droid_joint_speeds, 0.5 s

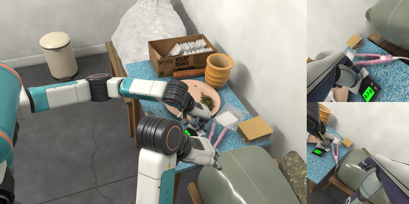R joints 95 33 -36 105 53 -115 43, 623 -171 919, 0 0 -100, 100 0 0, 93, tips 15 -10 122, 21 103 119, 4 105 123, -13 105 119, -28 101 98. L joints 94 16 -61 72 44 -83 42, 762 37 760, -3 0 -100, -100 6 3, 0, tips 17 -48 121, 16 -62 122, 6 -35 75, -8 -28 64, -17 -31 56. Torso joints 130. Camera 412 -453 1506, 22 65 -72, 95 -31 1

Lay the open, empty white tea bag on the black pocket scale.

[0.00, 0.00, 0.00, 0.00, 0.00, 0.00, 0.00, 0.00, 0.000, 0.000, 0.000, 0.000, 0.000, 0.000, 0.000, 0.000, 0.000, 0.000, 0.000, 0.000, 0.000, 0.000, 0.000, 0.05, 0.01, -0.03, -0.01, 0.05, -0.01, 0.01, 0.71, -0.013, 0.129, 0.048, -0.014, -0.096, 0.033, 0.000, -0.002, 0.026, 0.000, -0.005, 0.024, -0.003, -0.002, 0.024, 0.000]
